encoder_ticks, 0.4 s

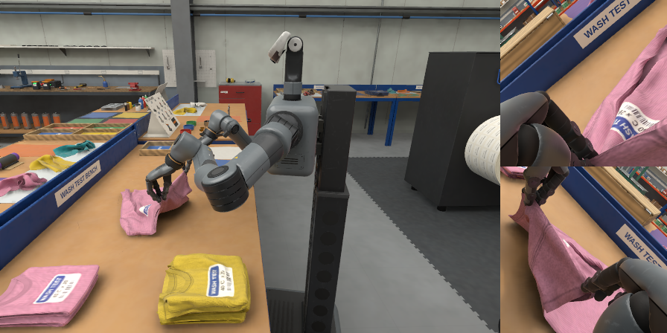R joints 14 25 -35 142 20 -98 26, 426 -49 149, 0 2 -100, 86 52 1, 96, tips 17 -13 122, 29 105 124, 6 108 125, -18 106 121. L joints 30 75 -47 140 33 -81 82, 488 199 128, 0 0 -100, -98 -18 0, 0, tips 16 -38 124, 24 -52 125, 6 -52 126, -13 -47 121. Torso joints 650. Base. Camera 29 1125 606, 14 -93 -35, -99 -15 1
2213,2332,1647,3662,2273,928,2349,96,17,-13,122,29,105,124,6,108,125,-18,106,121,2387,2900,1517,3646,2419,1124,2985,0,16,-38,124,24,-52,125,6,-52,126,-13,-47,121,650,0,0,2048

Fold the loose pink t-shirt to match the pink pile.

2143,2310,1737,3672,2366,994,2321,96,17,-13,122,29,106,123,6,105,125,-18,106,121,2386,2901,1517,3645,2419,1124,2984,0,22,-76,106,22,-28,114,6,-40,119,-13,-47,121,650,0,0,2048
